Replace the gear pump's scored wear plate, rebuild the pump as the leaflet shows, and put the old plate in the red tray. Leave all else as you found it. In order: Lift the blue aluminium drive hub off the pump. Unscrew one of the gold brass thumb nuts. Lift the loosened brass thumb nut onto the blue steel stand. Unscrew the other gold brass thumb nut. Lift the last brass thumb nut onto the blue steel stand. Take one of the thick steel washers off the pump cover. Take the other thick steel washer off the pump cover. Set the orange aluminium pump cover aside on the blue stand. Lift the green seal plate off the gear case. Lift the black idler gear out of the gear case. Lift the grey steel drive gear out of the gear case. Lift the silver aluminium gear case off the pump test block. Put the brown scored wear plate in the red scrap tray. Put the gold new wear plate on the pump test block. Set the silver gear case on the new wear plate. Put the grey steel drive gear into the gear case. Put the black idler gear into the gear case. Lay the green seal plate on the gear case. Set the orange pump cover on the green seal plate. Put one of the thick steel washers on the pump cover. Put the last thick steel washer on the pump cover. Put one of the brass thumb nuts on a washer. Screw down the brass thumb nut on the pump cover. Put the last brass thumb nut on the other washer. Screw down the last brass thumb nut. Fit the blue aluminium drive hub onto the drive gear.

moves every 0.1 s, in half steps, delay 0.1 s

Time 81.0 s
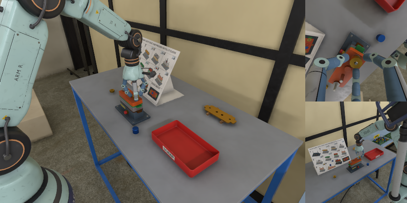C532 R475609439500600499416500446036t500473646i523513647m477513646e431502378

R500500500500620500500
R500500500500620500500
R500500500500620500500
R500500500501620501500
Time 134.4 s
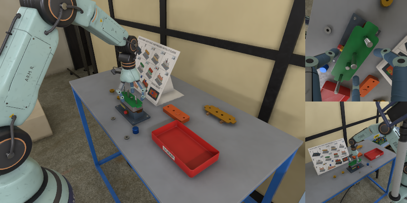C532 R470620453500600499583500556087t500448647i545526646m455525646e433510390

hold
R500500500
Rt500506500i495497500m506497500
Rt500512500i489494500m511494500
Rt500512500m511494500
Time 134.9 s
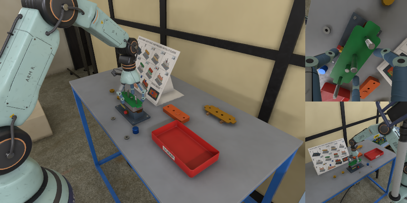C532 R470620453500600499583500556086t500449647i544526646m456525646e433510390

Rt500500499i494496500m506497500
Rt500503499i499498500m502498500
Rt500507499i498496499m503496499
Ri498497499m502496499
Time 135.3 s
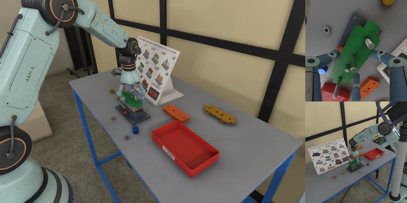C532 R470620453500600499583500556072t500453647i536522646m464522647e433510390

Rt500510499i496496499m504495499
Rt500508499
Ri497495499
Rm503494499
hold
R500494500
R500484500
R500468500
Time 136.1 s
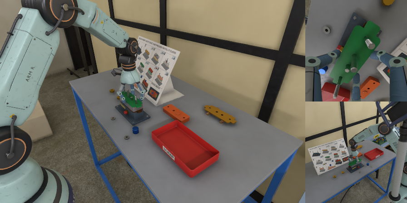C532 R470619453500600499583500556070t500454647i535522646m464521646e433509389

R500456500
R500450500i499495500m502494500
R500452500
R499464499
